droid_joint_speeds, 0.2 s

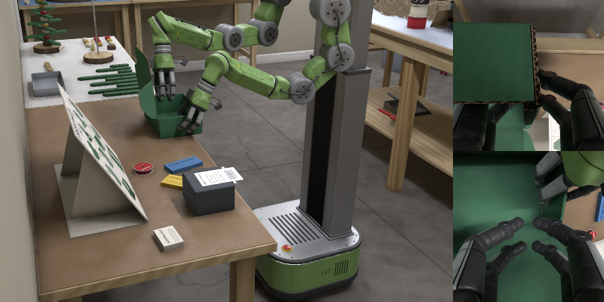R joints -15 23 56 35 64 -126 -23, 618 31 957, 9 36 -93, 2 93 37, 10, tips 19 -13 146, 18 13 146, -18 12 146, -18 -11 146. L joints -12 -14 50 80 24 -102 -49, 584 121 870, 53 1 -85, 2 100 3, 3, tips 18 9 143, 18 -10 143, -18 -10 144, -18 9 143. Torso joints 675. Base. Camera 1093 1733 1574, -35 -84 -42, -92 38 1

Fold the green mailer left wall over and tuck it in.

[0.07, -0.08, -0.03, 0.09, 0.22, 0.27, -0.15, 0.97, 0.004, 0.011, 0.003, 0.000, -0.017, 0.001, 0.000, -0.012, 0.000, 0.000, 0.007, 0.000, 0.01, -0.01, 0.00, 0.01, 0.00, 0.00, -0.01, 1.00, 0.000, -0.010, -0.005, 0.000, 0.011, -0.010, 0.000, 0.006, -0.010, 0.000, -0.010, -0.010, 0.001, 0.000, 0.000, 0.00]
